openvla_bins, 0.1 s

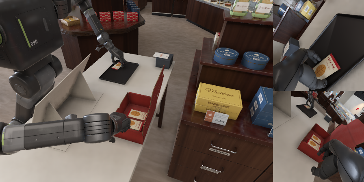R -77 162 644, 3 72 70, 31 -67 68, 25, tips 15 19 124, 15 74 125, 6 44 75, -10 40 66, -22 39 60. L -139 -208 1306, 8 68 73, -88 -29 36, 59, tips 15 -10 124, 24 -83 125, 7 -84 125, -10 -40 66, -21 -40 59. Base. Camera 1470, 1 -78 -62

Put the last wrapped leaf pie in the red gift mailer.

128 128 128 128 128 128 67 128 128 128 128 128 128 128 128 128 128 128 128 128 128 128 128 128 128 128 128 128 138 128 125 128 128 131 128 128 131 128 128 128 128 128 128 128 128 128 128
